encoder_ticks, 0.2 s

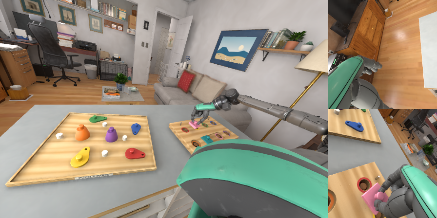R joints 82 135 -80 98 136 -56 -56, 267 -640 100, 2 0 -100, 99 13 1, 6, tips 15 32 124, 16 61 125, 6 45 63, -10 43 56, -22 42 51. L joints 126 55 -53 109 89 -115 51, 447 220 385, 0 0 -100, -100 0 0, 96, tips 15 12 123, 21 -106 124, 4 -106 125, -13 -107 122, -28 -104 102. Torso joints 151. Base. Head -55 20. Camera 178 -77 416, 43 -77 -47, -79 -57 21
2985,3587,1134,3161,3592,1406,1409,6,15,32,124,16,61,125,6,45,63,-10,43,56,-22,42,51,3484,2673,1442,3287,3060,735,2627,96,15,12,123,21,-106,124,4,-106,125,-13,-107,122,-28,-104,102,151,0,0,2048,1420,2279

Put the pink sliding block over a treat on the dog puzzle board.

3015,3605,1097,3083,3604,1359,1355,0,15,41,121,17,53,122,6,45,63,-10,42,56,-21,41,51,3484,2672,1442,3287,3060,735,2627,96,15,12,123,21,-106,124,4,-106,125,-13,-107,122,-28,-104,102,151,0,0,2048,1420,2279
